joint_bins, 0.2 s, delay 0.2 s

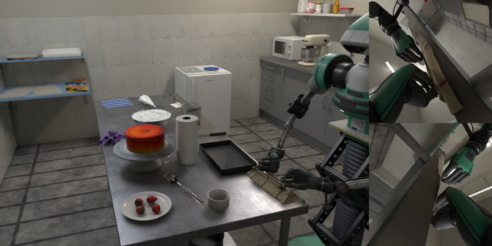R joints 5 40 -47 91 23 29 -86, 471 -100 889, 99 10 10, -10 99 -1, 0, tips 13 38 125, 21 50 125, 4 50 126, -13 47 122, -28 49 109. L joints -14 16 -24 96 -17 21 -70, 448 64 888, 99 5 10, -5 100 1, 0, tips 15 -42 122, 21 -57 125, 4 -56 124, -12 -53 122, -27 -56 110. Torso joints 355. Base. Camera 1228 1047 1594, -31 -89 -34, -94 33 -1

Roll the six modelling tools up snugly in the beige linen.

127 128 128 128 128 128 127 0 128 126 129 128 130 129 128 130 128 128 130 128 128 129 129 129 128 128 127 128 128 128 1 129 130 129 128 127 129 128 127 128 128 127 128 127 128 128 128 128 128 128
